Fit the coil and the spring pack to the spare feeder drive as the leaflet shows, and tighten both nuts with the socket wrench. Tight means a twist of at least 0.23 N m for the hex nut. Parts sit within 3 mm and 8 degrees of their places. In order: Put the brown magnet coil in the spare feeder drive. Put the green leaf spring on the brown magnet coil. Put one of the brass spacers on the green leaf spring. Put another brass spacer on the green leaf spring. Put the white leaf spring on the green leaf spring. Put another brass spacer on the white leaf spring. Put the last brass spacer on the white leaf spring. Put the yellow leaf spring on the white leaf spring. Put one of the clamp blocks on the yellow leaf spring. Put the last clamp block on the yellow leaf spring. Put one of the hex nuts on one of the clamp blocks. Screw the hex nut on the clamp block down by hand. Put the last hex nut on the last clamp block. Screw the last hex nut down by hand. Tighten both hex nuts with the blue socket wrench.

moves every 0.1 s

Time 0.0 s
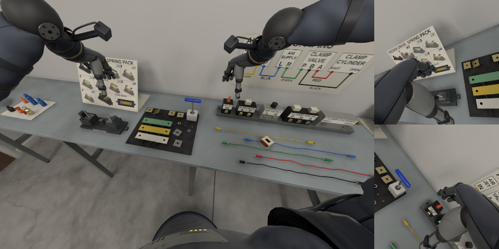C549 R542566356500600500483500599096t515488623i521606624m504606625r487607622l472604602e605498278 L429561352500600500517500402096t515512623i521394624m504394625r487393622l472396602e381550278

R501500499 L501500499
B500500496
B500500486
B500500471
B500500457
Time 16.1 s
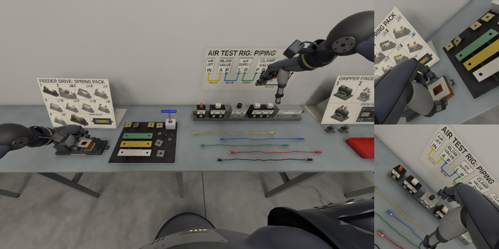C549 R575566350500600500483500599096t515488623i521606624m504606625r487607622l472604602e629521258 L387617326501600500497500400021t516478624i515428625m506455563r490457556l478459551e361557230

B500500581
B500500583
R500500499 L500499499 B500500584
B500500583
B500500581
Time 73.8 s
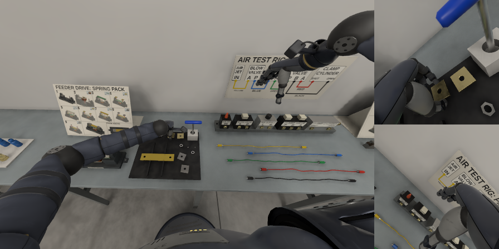C549 R575566350500600500483500599096t515488623i521606624m504606625r487607622l472604602e629522262 L476650363500600503494503400020t515479625i515430626m506457573r490460565l479461558e408588292

Lt501488497m500500497r500500497
Lt501486497i501512497m500500497r500500497l501499498
Lm500500497l501499498
Lm500500497r500500497l501499498
Lm500500497r500500497l500500498
hold
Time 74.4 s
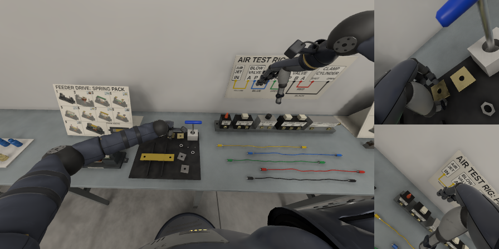C549 R575566350500600500483500599096t515488623i521606624m504606625r487607622l472604602e629522262 L476650363500600503494503400020t515478624i515431625m507456567r491460560l479460554e408588292

Lm500500497r500499498l500500498
L500498500
L498492499
L494485498m500499498r499499499l500499499
L483483494e481488495
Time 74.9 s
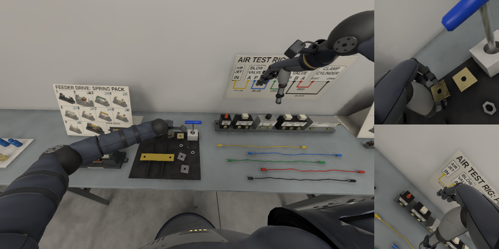C549 R575566350500600500483500599096t515488623i521606624m504606625r487607622l472604602e628522261 L475647363500600504494503400020t515478624i515431625m507456564r491459558l479459552e406587291

L470485490e471487488
L458487486m500499500r500499499l500499499e463487480
L451489483e460488474
L448489482e460487470
L449489483499499500500e463486468
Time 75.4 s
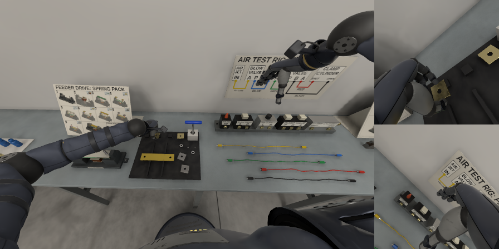C549 R575566350500600500483500599096t515488623i521606624m504606625r487607622l472604602e629522262 L453641355500600504494504400021t515478624i515431625m507455563r490458556l478458551e387580280

L449489483e466484467
L449489483e467482464
L448490482500499500500
L448489482
L448490482
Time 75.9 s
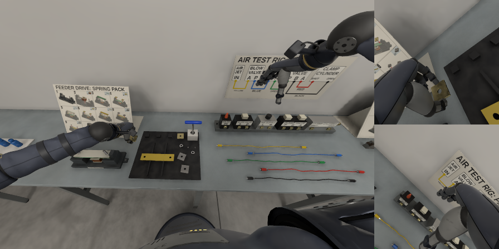C549 R575566350500600500483500599096t515488623i521606624m504606625r487607622l472604602e629522262 L425635346500600504496504400021t515478624i515431625m507455563r490458556l478458551e370572261

L449489483
L449489483
L448489483499499501500
L448490483
L448491483
